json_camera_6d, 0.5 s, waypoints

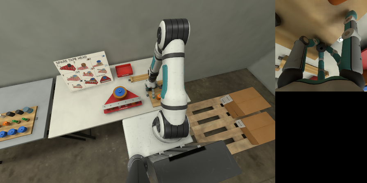R 121 -26 1008, 0 49 87, -100 -3 2, 29, tips 0 -22 147, 94 -31 144, 14 18 147, -13 18 146, -90 -29 145. Base. Head -15 61. Camera 1776, 0 -49 -87
{"arm": {"position": [0.121, -0.026, 1.008], "rotation": [-0.038, 0.873, -0.487, -0.999, -0.031, 0.022], "gripper": 0.029, "thumb": [0.000, -0.022, 0.147], "index": [0.094, -0.031, 0.144], "middle": [0.014, 0.018, 0.147], "ring": [-0.013, 0.018, 0.146], "little": [-0.090, -0.029, 0.145]}, "base": [0.000, 0.000, 0.000], "head": [-0.262, 1.063]}

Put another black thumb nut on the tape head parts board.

{"arm": {"position": [0.121, -0.026, 1.008], "rotation": [-0.038, 0.872, -0.487, -0.999, -0.031, 0.022], "gripper": 0.048, "thumb": [0.000, -0.033, 0.146], "index": [0.108, -0.035, 0.134], "middle": [0.020, 0.026, 0.146], "ring": [-0.019, 0.027, 0.146], "little": [-0.105, -0.034, 0.136]}, "base": [0.000, 0.000, 0.000], "head": [-0.261, 1.063]}
